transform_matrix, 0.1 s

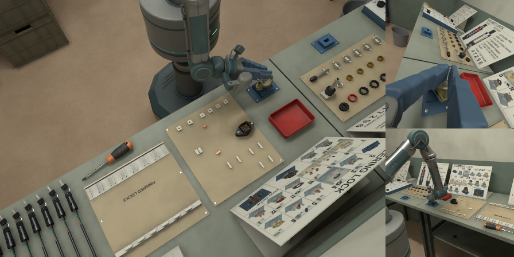R 516 -84 89, 59 72 -37, 80 -54 24, 4. Camera 792 -682 964, -33 28 -90, 72 69 -5
matrix: 0.026 0.805 0.593 0.516 0.438 -0.542 0.717 -0.084 0.899 0.241 -0.366 0.089; gripper: 0.004

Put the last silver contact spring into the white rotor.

matrix: 0.026 0.805 0.593 0.518 0.438 -0.542 0.717 -0.085 0.899 0.241 -0.366 0.088
